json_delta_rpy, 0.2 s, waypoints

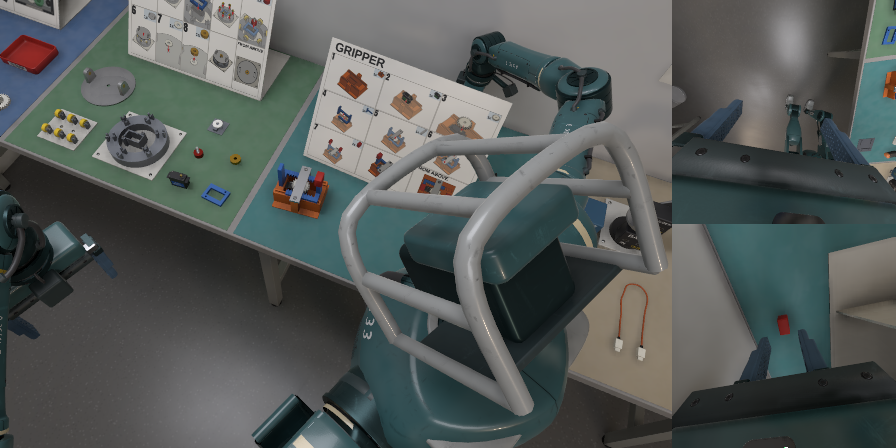R 378 -650 67, -1 0 -100, -33 94 0, 39. L 444 301 387, -1 0 -100, 1 -100 0, 110. Base. Camera 40 243 1040, 31 -38 -87, -72 -69 4

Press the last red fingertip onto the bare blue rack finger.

{"right": {"position": {"x": -0.1, "y": -0.3, "z": -12.9}, "rotation": {"roll": -0.2, "pitch": 0.1, "yaw": -4.8}}, "left": {"position": {"x": -0.1, "y": 0.1, "z": 0.0}}, "base": {"forward": 0.0, "left": 0.1, "turn_left": 0.0}}
